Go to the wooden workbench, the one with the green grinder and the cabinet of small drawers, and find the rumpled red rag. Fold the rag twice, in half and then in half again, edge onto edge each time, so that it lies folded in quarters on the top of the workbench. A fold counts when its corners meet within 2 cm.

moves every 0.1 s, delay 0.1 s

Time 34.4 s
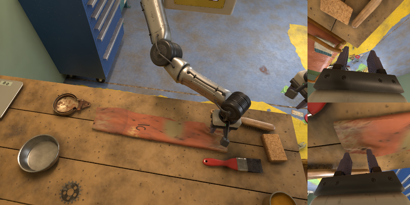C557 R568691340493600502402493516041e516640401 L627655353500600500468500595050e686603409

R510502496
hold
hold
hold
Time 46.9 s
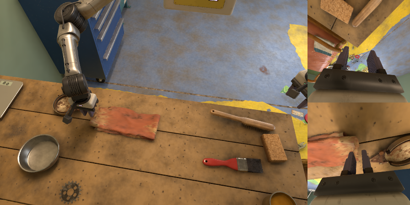C557 R428688361500600500402500520018e413630441 L627655353500600500468500595050e686603409

hold
R500500500500500500500
R501500501
R508503504
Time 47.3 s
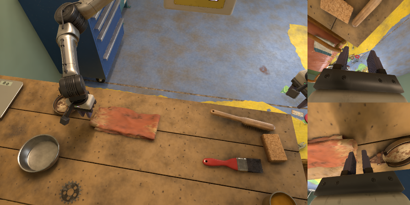C557 R427688361500600500402500519018e413630441 L627655353500600500468500595050e686603409

R517505508
R528508513
R533511516500500501500
R529516515
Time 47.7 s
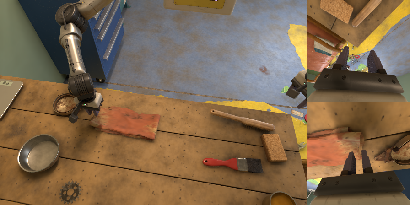C557 R439692366499600500402499520018e413633443 L627655353500600500468500595050e686603409

R521519511
R511520505
R504517501
R500510500
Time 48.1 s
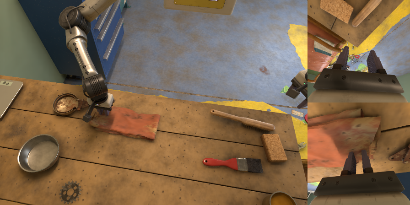C557 R443699368499600500402499520018e415637443 L627655353500600500468500595050e686603409

R499504500500500500506
R498502501
R497502501500500500511
R496502501
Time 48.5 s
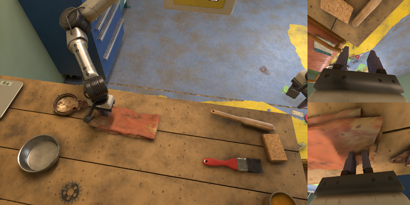C557 R443699368499600500402499519023e415637443 L627655353500600500468500595050e686603409

R495502501500500500517
R496502501
R497502501501500500506
R496502502
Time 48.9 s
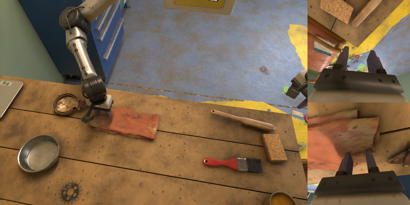C557 R441699369499600500402499520041e414636444 L627655353500600500468500595050e686603409

R496502501
hold
hold
hold
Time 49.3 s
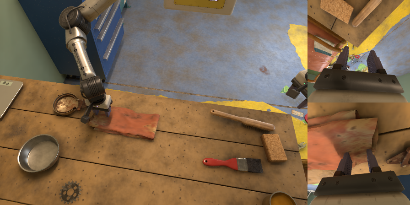C557 R441699369500600500402500519041e414636444 L627655353500600500468500595050e686603409

R499492501
R498483501500500501490
R490476498500500500490
R481475495500500500479
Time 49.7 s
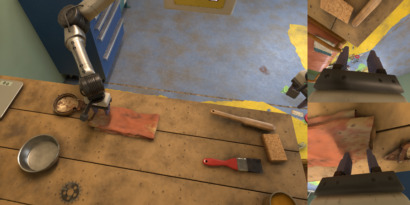C557 R438692368499600500402499519040e413634445 L627655353500600500468500595050e686603409

R471480491
R466488490500500499479
R470494492
R479496494
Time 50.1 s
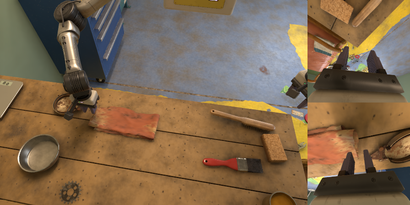C557 R426687365500600500402500519014e411630445 L627655353500600500468500595050e686603409

R489498496
hold
hold
hold
R497505492
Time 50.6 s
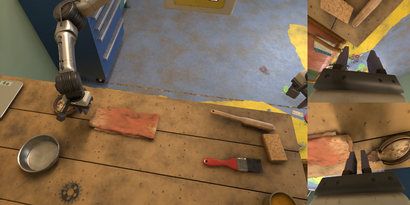C557 R424687364500600500402500519014e411630444 L627655353500600500468500595050e686603409

R494510483
R492515474
R490518470
R493521476
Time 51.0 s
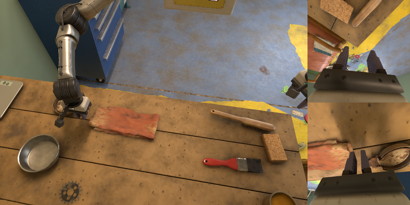C557 R420693355500600500402500519014e417633435 L627655353500600500468500595050e686603409

R497521486e513505484
R503515495
R507507498
R509502499
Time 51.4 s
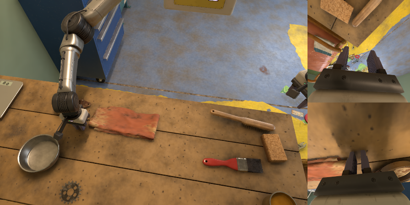C557 R421699351500600500402500519014e421634431 L627655354500600500468500595050e686603409

R508501500
R507500500
R505500500
R503500500
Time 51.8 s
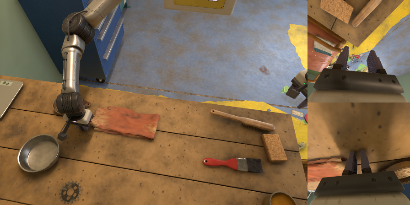C557 R424699351500600500402500520014e421635430 L627655354500600500468500595050e686603409

hold
hold
R500500500
R500498500500499500500
R498490500500492500500
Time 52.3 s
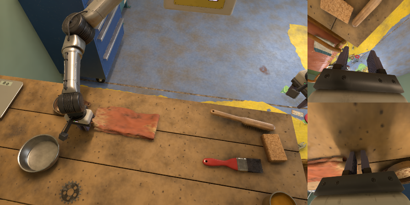C557 R424699351500600500402500519014e421635431 L627655353500600500468500595050e686603409

R496481501500484500500
R498480502500476500500
R503485503500470500503
R508492503500468500500
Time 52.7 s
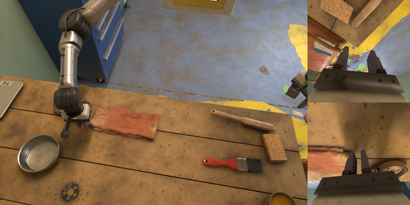C557 R424691352500600500402500481014e418631432 L627655353500600500468500595050e686603409

R511495503500468500505
R511497503500468500500
R511498503500468500508
R511499503500468500500e498495500
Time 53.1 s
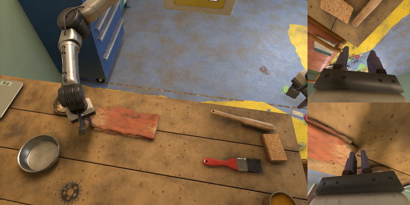C557 R429690353500600500421500439018e417630433 L627655353500600500468500595050e686603409

R511498503500468500510
R511498503500468500500
R511498503500467500500
R511500503500468500500
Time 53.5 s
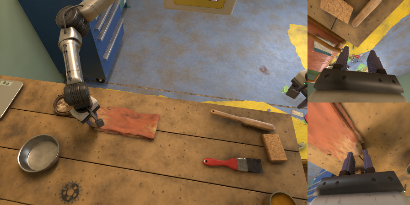C557 R434690354500600500458500409024e416629433 L627655353500600500468500595050e686603409

R510503503500471500500
R507512502500481500500
R503520501500491500500
R501523501
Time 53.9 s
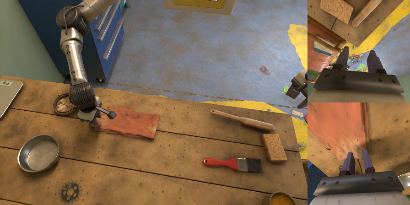C557 R436694355500600500481500402024e417630433 L627655353500600500468500595050e686603409

R500520500500500500476
R500512500
hold
hold
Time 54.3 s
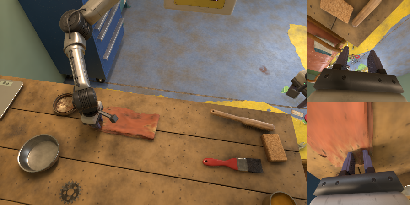C557 R436699355500600500481500402015e419633432 L627655353500600500468500595050e686603409

hold
hold
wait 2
R500495500
R500489501
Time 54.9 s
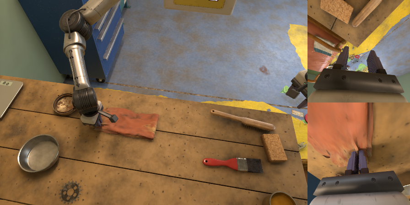C557 R436699355500600500481500402006e419632433 L627655353500600500468500595050e686603409

R501485500
R502485500
R507490500
R510496501
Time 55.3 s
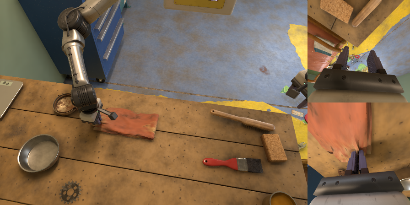C557 R437693355500600499480499402006e417630433 L627655353500600500468500595050e686603409

R509500501
hold
hold
hold
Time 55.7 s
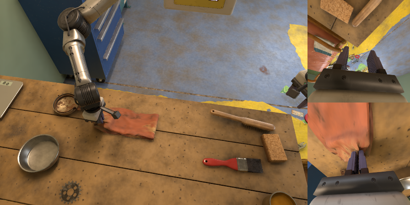C557 R440693355500600500481500402006e418631433 L627655353500600500468500595050e686603409

hold
hold
R493505500
R488510499e500499499
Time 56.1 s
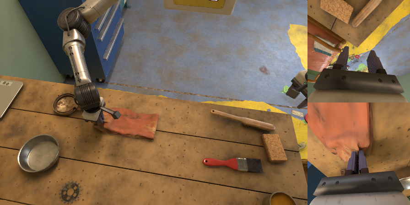C557 R439694355500600500481500402006e418631433 L627655353500600500468500595050e686603409

R490515499
R496516499
R501512500
hold
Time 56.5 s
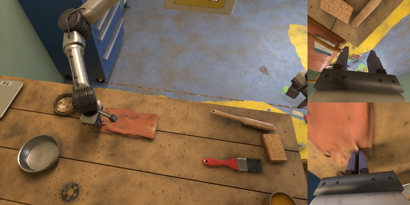C557 R436699355500600500481500402006e419632432 L627655353500600500468500595050e686603409

hold
R500502501500500500528
hold
hold
R500501500501500500500
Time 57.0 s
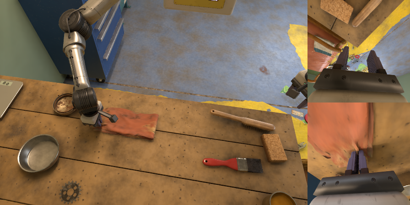C557 R436699355500600499481499402006e419632432 L627655353500600500468500595050e686603409

hold
hold
hold
hold
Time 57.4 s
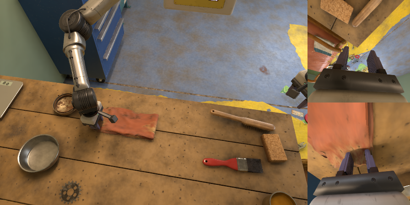C557 R436699355500600500480500402034e419632432 L627655353500600500468500595050e686603409

R501499501
R501489501
R500477501
R499471499
R499473500
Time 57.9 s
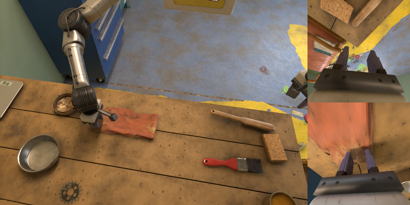C557 R436693355500600500481500402034e417629433 L627655354500600500468500595050e686603409

R500483500
hold
hold
hold
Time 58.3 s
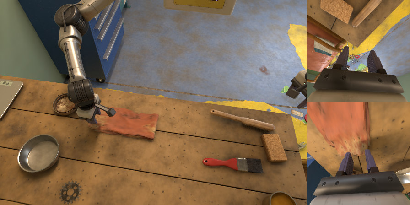C557 R436687355500600500481500402034e416627433 L627655353500600500468500595050e686603409

R502501501500505500500
R504501503500512500505
R506502506500522500500
R508503508500530500509
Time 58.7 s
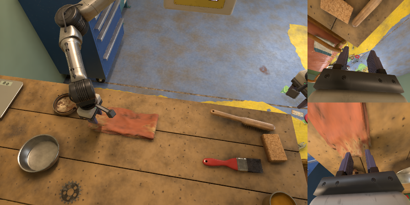C557 R437688356500600500464500407034e416628434 L627655353500600500468500595050e686603409

R510503509500534500500
R511503510500535500513
R510503510500536500500e498503506
R510504510500536500517
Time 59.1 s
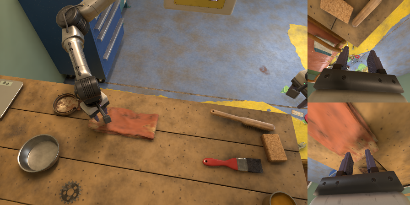C557 R442689360500600500423500436034e415631437 L627655353500600500468500595050e686603409

R510504509500536500500
R511503509500535500518
R510503509500535500500
R510504510500535500503
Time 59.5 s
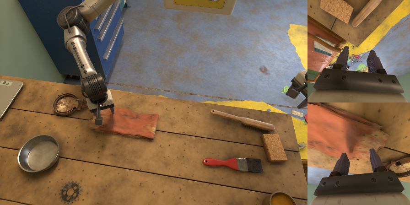C557 R446690364500600500402500482055e415633439 L627655353500600500468500595050e686603409

R509510509500532500500
R507516507500526500500
R505521504500515500500
R502521501
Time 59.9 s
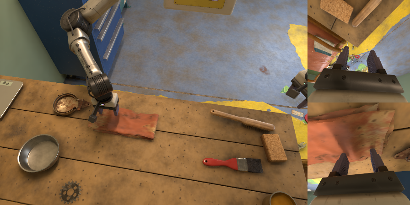C557 R449696367499600500402499519058e417638441 L627655354500600500468500595050e686603409

R500514500
R499505500500500500506
R498502501
R497502501500500500513
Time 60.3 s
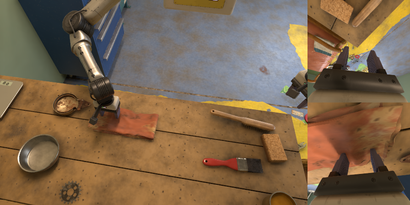C557 R449699367500600500402500520063e417639441 L627655353500600500468500595050e686603409

R495502501
R495502502500500500510
R495502502
R496502502500499500507
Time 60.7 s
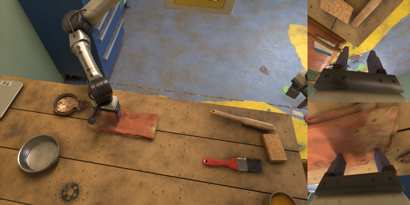C557 R447699367500600500402500520077e417639442 L627655353500600500468500595050e686603409

R496502502
R496502502501500500507
R496502502
R496502501
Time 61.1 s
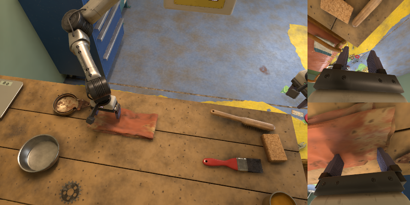C557 R446699367500600500402500520090e416639442 L627655353500600500468500595050e686603409

hold
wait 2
R499502502
R499500502
R499489502e495492500
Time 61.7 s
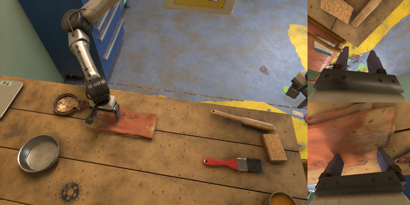C557 R445699367500600500402500520090e416638443 L627655353500600500468500595050e686603409

R499474503
R492459509
R485453517
R478452526
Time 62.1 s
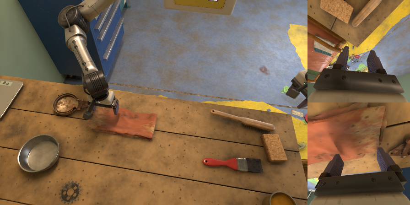C557 R443687370500600500402500520090e410631446 L627655353500600500468500595050e686603409

R476456531
R480465527
R486476518500500499500
R493488509
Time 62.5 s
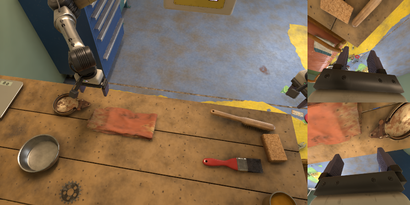C557 R434670382500600500402500520090e403621458 L627655354500600500468500595050e686603409

hold
hold
hold
R500502497500504499497
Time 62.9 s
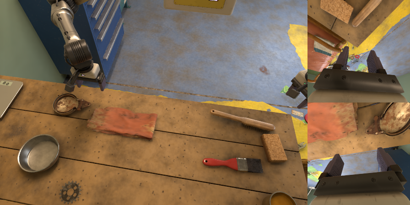C557 R434669383500600500402500520090e403621459 L627655353500600500468500595050e686603409

R500504494500509498490
R500508490500517496500
R500511487500525494487
R500513485500530493500
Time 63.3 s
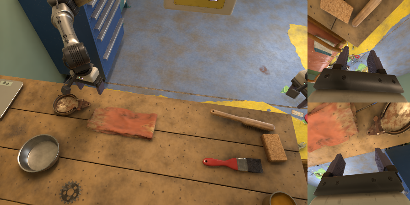C557 R434672379506600499409505542072e404623457 L627655353500600500468500595050e686603409

R500514483500531492492e505508492
R500514483501531492500
R499514483503531492492
R500514483504531492500
